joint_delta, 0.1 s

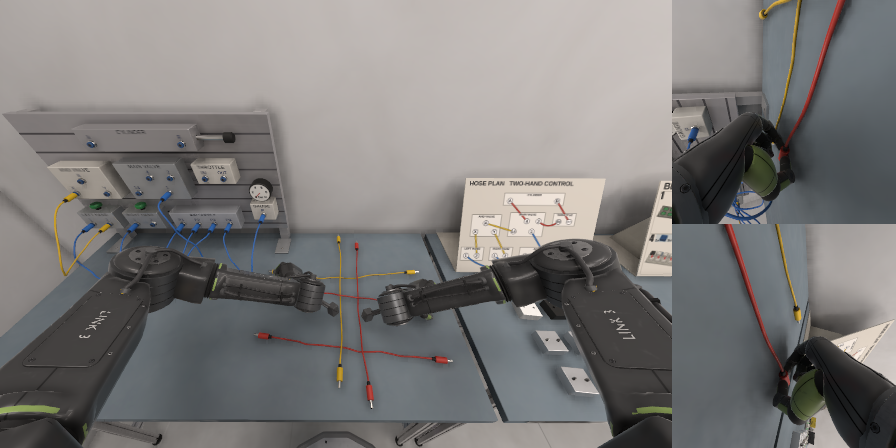R joints 80 30 -123 106 34 -102 87, 441 -272 853, -13 -69 -71, 98 -19 0, 2, tips 18 34 106, 18 58 107, 7 43 70, -10 41 62, -21 40 56. L joints 75 21 -114 95 25 -96 69, 509 176 854, 8 70 -71, -99 11 0, 2, tips 18 -34 106, 18 -58 108, 7 -44 65, -10 -42 57, -21 -41 52. Torso joints 470. Base. Head 0 40. Camera 109 -1 1448, 76 0 -65, 0 -100 0

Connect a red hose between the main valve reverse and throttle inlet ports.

R510505506513506490495498t500505498i501493497m500500497r500500497l500500498 L510505507515506489494498t500498499i500505498m500499499r500499499l500500500 B500500500
